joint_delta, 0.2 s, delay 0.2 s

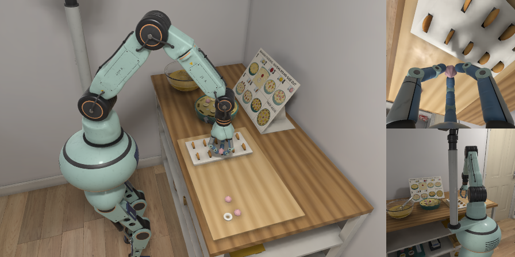R joints 21 31 107 2 38 -23, 449 -179 92, 0 -1 -100, 100 1 0, 22, tips 0 -19 146, 16 9 146, -17 9 146. Torso joints 320. Base. Camera 104 -980 921, 21 74 -63, 96 -27 0

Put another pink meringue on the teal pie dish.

R378507451492542687485t500503499i495497498m504498498 B500500500
